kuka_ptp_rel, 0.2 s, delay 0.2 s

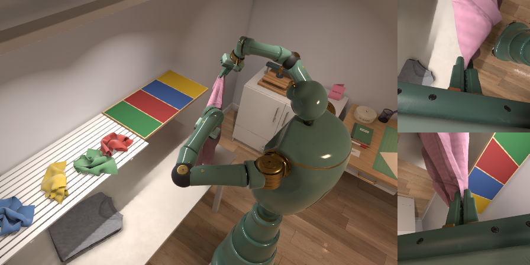R joints 111 31 -82 89 126 -109 -47, 521 -123 1499, 40 14 -91, 55 75 36, 3. L joints 80 47 -70 126 115 -114 37, 396 154 1323, 27 -13 -95, -94 -25 -23, 2. Torso joints 602. Base. Camera -148 933 2302, 42 -57 -70, -75 -65 8

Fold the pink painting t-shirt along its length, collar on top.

R: PTP_REL {A1 0.37, A2 1.43, A3 -1.21, A4 1.13, A5 -0.17, A6 1.42, A7 6.37}
R: GRIP(4.4)
L: PTP_REL {A1 5.25, A2 -1.84, A3 -1.97, A4 -5.53, A5 5.68, A6 -4.92, A7 -2.04}
L: GRIP(0.5)
